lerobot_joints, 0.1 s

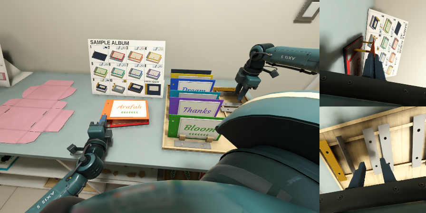R joints 59 104 -75 83 -81 76 -70, 272 -658 83, 0 0 -100, -76 65 0, 34. L joints 37 19 -73 97 -40 -42 -15, 529 -67 63, 88 -47 -10, 3 -15 99, 1. Torso joints 354. Base. Head -36 44. Camera 96 -48 486, 58 -42 -70, -59 -81 0
{"right_j1.pos": 59.4, "right_j2.pos": 103.7, "right_j3.pos": -75.3, "right_j4.pos": 82.9, "right_j5.pos": -81.0, "right_j6.pos": 75.7, "right_j7.pos": -70.3, "right_grip.pos": 31, "left_j1.pos": 36.7, "left_j2.pos": 18.7, "left_j3.pos": -73.5, "left_j4.pos": 97.4, "left_j5.pos": -40.2, "left_j6.pos": -42.5, "left_j7.pos": -15.0, "left_grip.pos": 1, "t1.pos": 354.2, "forward.pos": 0.0, "left.pos": 0.0, "turn_left.pos": 0.0, "pan.pos": -35.9, "tilt.pos": 44.0}

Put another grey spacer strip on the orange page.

{"right_j1.pos": 59.4, "right_j2.pos": 103.7, "right_j3.pos": -75.3, "right_j4.pos": 82.8, "right_j5.pos": -80.9, "right_j6.pos": 75.7, "right_j7.pos": -70.3, "right_grip.pos": 31, "left_j1.pos": 36.2, "left_j2.pos": 18.5, "left_j3.pos": -73.2, "left_j4.pos": 97.0, "left_j5.pos": -41.3, "left_j6.pos": -42.1, "left_j7.pos": -14.0, "left_grip.pos": 0, "t1.pos": 354.2, "forward.pos": -0.2, "left.pos": -0.1, "turn_left.pos": 0.0, "pan.pos": -35.9, "tilt.pos": 44.0}
